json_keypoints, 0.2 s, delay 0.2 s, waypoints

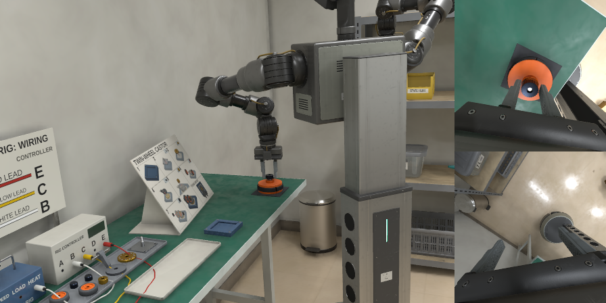R 424 -448 443, 0 0 -100, -99 -16 0, 110. L 316 209 70, 0 0 -100, -52 -86 0, 38. Base. Camera -1406 919 631, 93 -29 -23, -31 -95 -8
{"right": {"points": [424.0, -447.8, 563.5, 488.1, -437.0, 443.5, 359.8, -458.1, 443.5]}, "left": {"points": [316.0, 208.6, 190.0, 301.3, 183.9, 69.9, 331.1, 233.3, 70.0]}, "base": [0.0, 0.0, 0.000]}

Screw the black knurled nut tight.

{"right": {"points": [423.5, -447.6, 563.5, 487.5, -436.1, 443.5, 359.6, -459.1, 443.4]}, "left": {"points": [316.2, 209.2, 189.9, 310.9, 200.1, 69.9, 321.9, 218.1, 69.9]}}
